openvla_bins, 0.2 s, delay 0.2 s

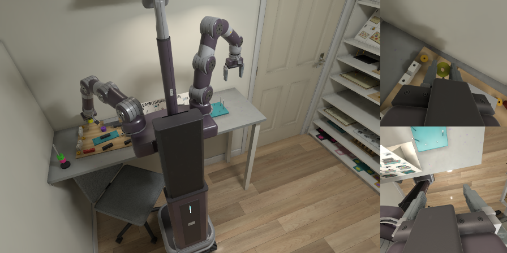R 268 -310 1437, 5 76 65, 94 -26 22, 94. L -740 -59 1688, -36 27 89, 78 -44 45, 32. Base. Camera 1094, -5 -76 -65

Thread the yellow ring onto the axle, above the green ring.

128 128 128 128 128 128 255 132 128 100 127 119 121 0 128 128 128
